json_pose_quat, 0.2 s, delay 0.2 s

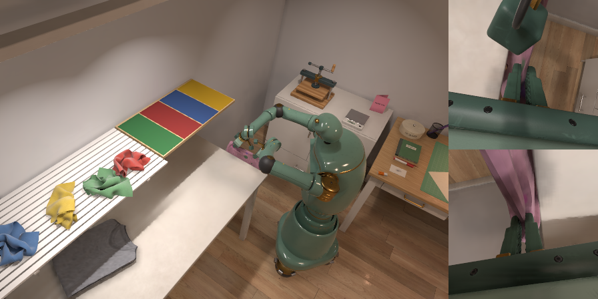R 621 -194 850, 37 -26 -89, 41 91 -10, 8. L 475 -128 852, 42 -28 -86, -40 -91 10, 9. Base. Camera 504 1322 2302, 9 -71 -70, -98 -20 8
{"right": {"position": [0.621, -0.194, 0.850], "rotation": [0.212, 0.197, 0.953, -0.094], "gripper": 0.008}, "left": {"position": [0.475, -0.128, 0.852], "rotation": [0.099, 0.947, -0.188, 0.241], "gripper": 0.009}, "base": [0.000, 0.000, 0.000]}

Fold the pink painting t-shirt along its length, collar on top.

{"right": {"position": [0.643, -0.146, 0.837], "rotation": [0.202, 0.191, 0.953, -0.118], "gripper": 0.006}, "left": {"position": [0.495, -0.080, 0.839], "rotation": [0.126, 0.949, -0.180, 0.227], "gripper": 0.007}}
